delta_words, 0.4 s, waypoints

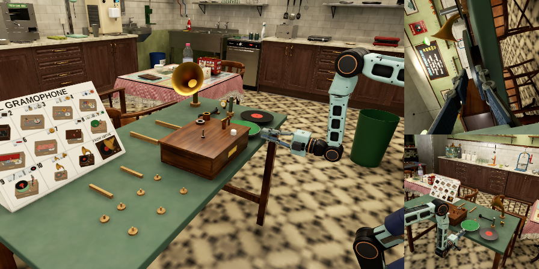R 302 502 1102, -85 -1 53, -1 100 0, 18. Base. Camera 530, 1 42 91, 100 -3 0

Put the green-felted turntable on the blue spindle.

R left 2 tipnear 1 tipright 2 close 5 B500500500
